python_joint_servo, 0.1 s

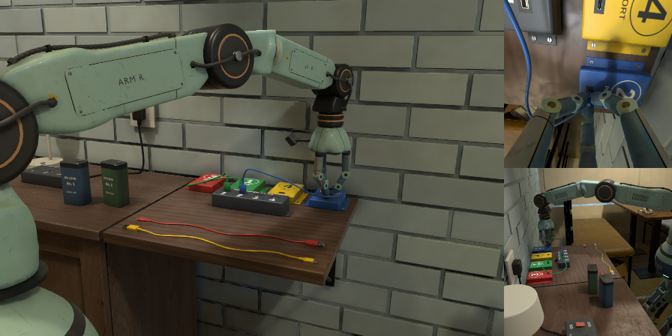R joints 31 64 32 3 76 1, 574 -364 846, -3 -3 -100, 85 -53 -1, 0, tips 0 -7 146, 8 7 146, -6 3 146. Torso joints 229. Base. Camera -418 -411 1159, 94 22 -26, 23 -97 1
arm.servo_j([0.534, 1.122, 0.553, 0.049, 1.333, 0.022])
arm.gripper.move(0.000)
arm.move_thumb(0.000, -0.007, 0.146)
arm.move_index(0.008, 0.007, 0.146)
arm.move_middle(-0.006, 0.003, 0.146)
torso.move(0.229)
base.move(0.000, 0.000, 0.000)

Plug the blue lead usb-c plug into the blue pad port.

arm.servo_j([0.534, 1.121, 0.546, 0.049, 1.341, 0.022])
arm.move_thumb(0.000, 0.000, 0.143)
arm.move_index(0.000, 0.000, 0.142)
arm.move_middle(0.001, -0.001, 0.142)
